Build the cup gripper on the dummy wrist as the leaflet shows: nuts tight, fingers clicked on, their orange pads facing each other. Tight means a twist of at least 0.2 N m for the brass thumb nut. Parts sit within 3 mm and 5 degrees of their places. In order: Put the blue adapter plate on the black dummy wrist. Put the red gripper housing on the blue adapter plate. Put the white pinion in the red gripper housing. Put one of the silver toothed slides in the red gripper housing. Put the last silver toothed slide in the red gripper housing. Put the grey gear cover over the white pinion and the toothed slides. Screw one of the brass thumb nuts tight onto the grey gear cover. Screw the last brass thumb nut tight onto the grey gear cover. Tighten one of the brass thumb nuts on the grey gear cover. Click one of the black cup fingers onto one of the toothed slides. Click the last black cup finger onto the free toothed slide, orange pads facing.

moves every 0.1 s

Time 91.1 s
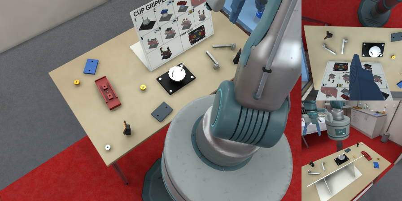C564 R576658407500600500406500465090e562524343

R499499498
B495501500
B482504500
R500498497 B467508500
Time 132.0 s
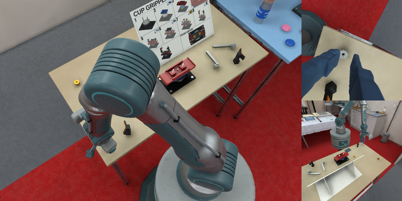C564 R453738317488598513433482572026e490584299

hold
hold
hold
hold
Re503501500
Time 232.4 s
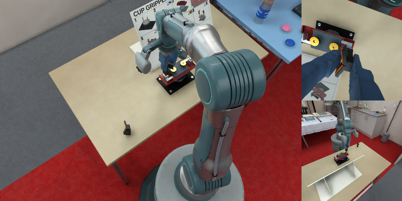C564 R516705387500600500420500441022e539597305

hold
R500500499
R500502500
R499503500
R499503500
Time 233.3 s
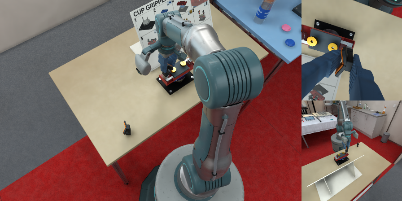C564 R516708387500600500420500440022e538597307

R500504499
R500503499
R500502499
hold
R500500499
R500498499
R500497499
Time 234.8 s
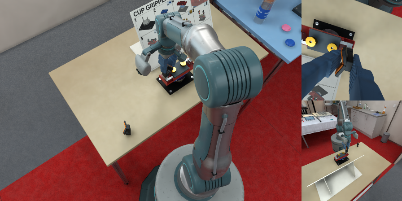C564 R516709387500600499420499441022e538597308

R499500498500500500512
hold
hold
hold
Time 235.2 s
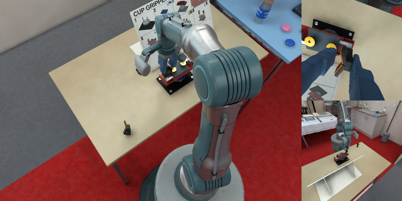C564 R515709387500600499420499441034e538598308

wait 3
R500498499
R499497498
R499494498
R500491498
R501483499
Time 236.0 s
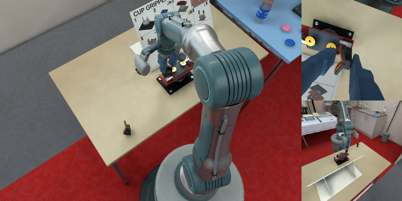C564 R515707387500600499420499441034e538597307

R500476498
R496473494500501500500
R491476488500503499500
R484483477500506499500
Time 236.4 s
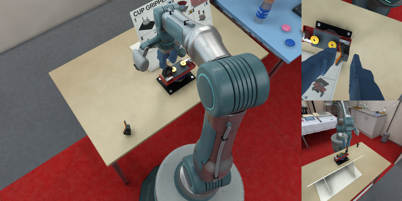C564 R514698385500600500419500442034e539596302

R477490467500508500500
R469502456500512501500
R463512451500515501500
R460524448500518500500
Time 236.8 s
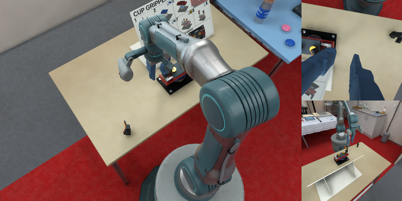C564 R502698369500600500410500455034e540594292

R460530448500519500500
R460536447499519501500
R461536447499518501500
R465533450499516501500
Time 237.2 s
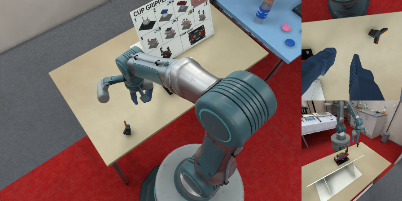C564 R486712349501600500402501480034e538594290

R469529455500514501500
R475524463500511502500
R481520471500508502500
R488515481499506502500
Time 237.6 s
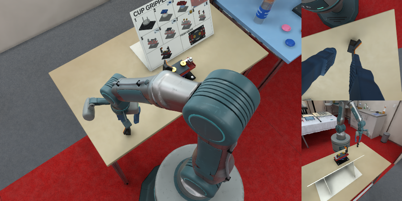C564 R476721335501600501400501495034e532595291

R493510488499504501500
R497504494
hold
hold
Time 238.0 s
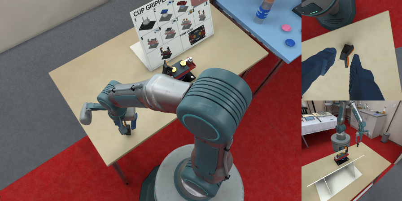C564 R473725330501600500400501500034e530595291

hold
hold
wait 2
R502499500
hold
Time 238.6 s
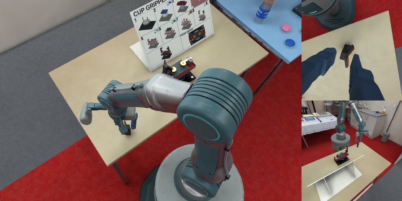C564 R473725331500600500400500500034e530595291

hold
hold
R500502499
R500504499
R501507499
